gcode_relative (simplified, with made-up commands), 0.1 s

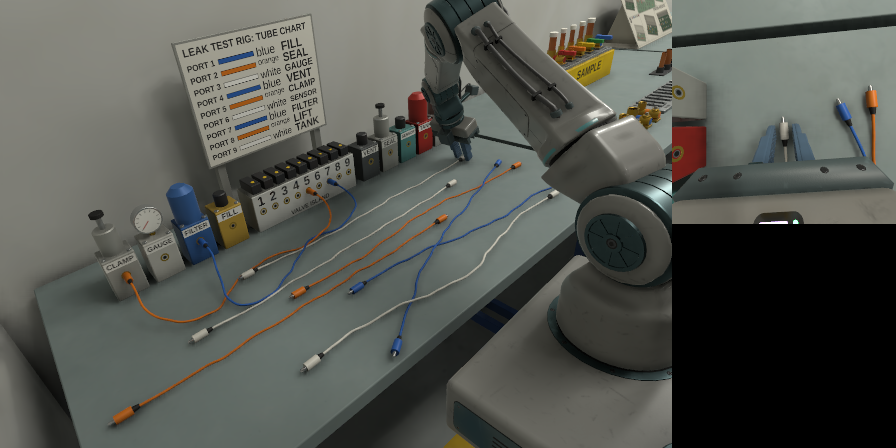R 585 -412 869, -1 -43 -90, -100 3 0, 23. Base. Camera -41 506 1353, 68 -51 -52, -65 -75 -12

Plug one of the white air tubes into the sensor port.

G91 G1 X0.2 Y0.0 Z-1.1
